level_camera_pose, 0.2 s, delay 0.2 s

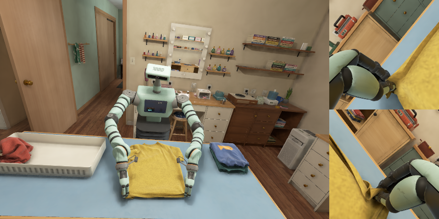R -114 690 489, 7 97 -23, 28 -24 -93, 0, tips 12 39 102, 18 46 104, 5 47 104. L 192 690 515, -3 97 -23, 13 23 96, 0, tips 17 -38 103, 18 -48 106, 4 -42 103. Base. Camera 1514, 5 41 91, 99 -11 0
R471672372507597477528476407000t500500500i500500500m500500500 L548672379497597477513523596000t500500500i500500500m500500500 B500500500

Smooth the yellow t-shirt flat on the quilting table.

R471672372507597477528476407012t501487503i500505501m498504501 L548672379497597477513523596012t495512501i499498499m499490502
